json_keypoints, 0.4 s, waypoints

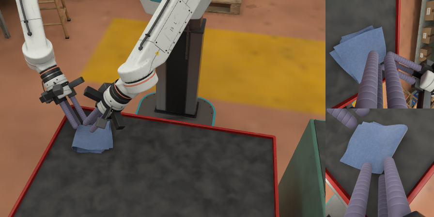R 708 -191 987, 43 57 -70, 90 -24 35, 26. L 749 -128 1040, 11 -60 -79, 16 -78 61, 14. Camera 1327 205 1766, -68 -14 -72, -20 98 0
{"right": {"points": [656.6, -259.3, 1072.0, 687.2, -185.7, 979.4, 728.5, -196.7, 995.5]}, "left": {"points": [735.5, -56.1, 1134.7, 751.9, -141.2, 1050.0, 746.6, -114.7, 1029.2]}}

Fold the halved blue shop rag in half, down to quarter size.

{"right": {"points": [656.4, -259.3, 1072.1, 687.0, -185.7, 979.5, 728.3, -196.7, 995.7]}, "left": {"points": [734.1, -58.6, 1086.2, 752.2, -143.6, 1001.7, 746.7, -117.3, 980.9]}}
